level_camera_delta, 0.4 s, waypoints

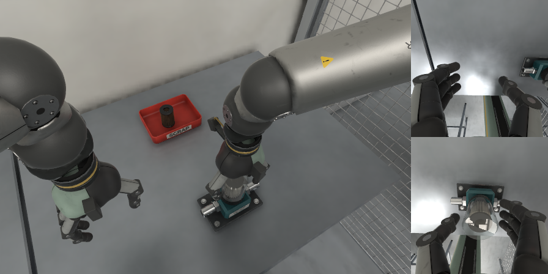R 68 516 262, 0 100 0, 79 0 61, 75, tips 0 -47 145, 23 45 146, 0 46 146, -23 46 147. L -167 460 173, 0 100 0, 89 0 45, 73, tips 0 46 145, 23 -44 146, 0 -45 146, -23 -44 147. Base. Camera 625, 1 80 60, 100 -1 0

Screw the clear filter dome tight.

R501501501500428501499t500500500i500501500m500500500r500500500 L500501500500500500499t500500500i500500500m500500500r500500500 B500500500
